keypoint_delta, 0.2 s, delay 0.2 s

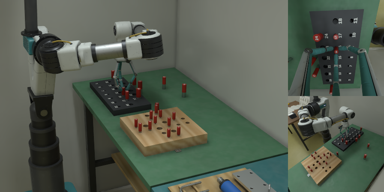R -102 886 2120, 0 100 0, -99 0 16, 24, tips 0 -18 199, 16 9 199, -16 9 199. Base. Camera 1819, 0 40 92, 100 0 0

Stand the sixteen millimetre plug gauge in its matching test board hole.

R500509501496500500505500499t500501500i500500500m500500500 B500500500
